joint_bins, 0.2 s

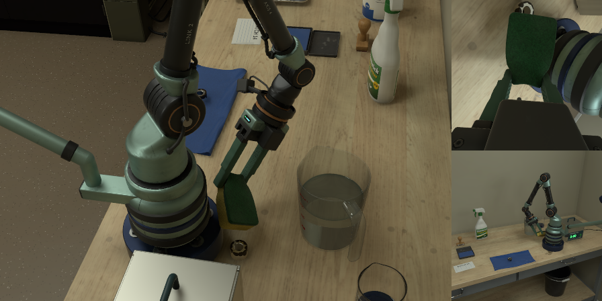R joints 50 11 145 59 89, 79 -92 86, -38 44 -82, -54 61 58, 39. Camera -598 -287 825, 70 21 -69, 22 -97 -7

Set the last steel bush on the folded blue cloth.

142 123 132 127 128 117
